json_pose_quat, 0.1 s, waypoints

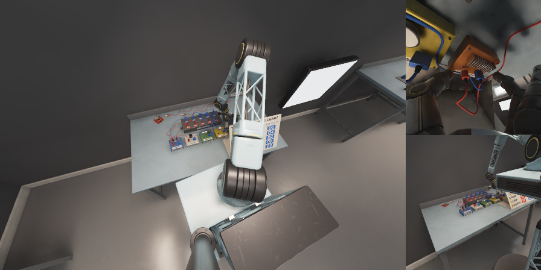R 545 -352 925, -35 -39 -85, 49 -85 19, 89, tips 0 -57 176, 30 125 157, 0 55 178, -30 122 159. Camera 3 176 1890, 49 -21 -85, -40 -92 0
{"arm": {"position": [0.545, -0.352, 0.925], "rotation": [0.155, 0.935, 0.225, -0.227], "gripper": 0.089, "thumb": [0.000, -0.057, 0.176], "index": [0.030, 0.125, 0.157], "middle": [0.000, 0.055, 0.178], "ring": [-0.030, 0.122, 0.159]}}

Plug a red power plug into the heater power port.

{"arm": {"position": [0.545, -0.352, 0.927], "gripper": 0.090, "index": [0.030, 0.124, 0.157], "ring": [-0.030, 0.125, 0.157]}}
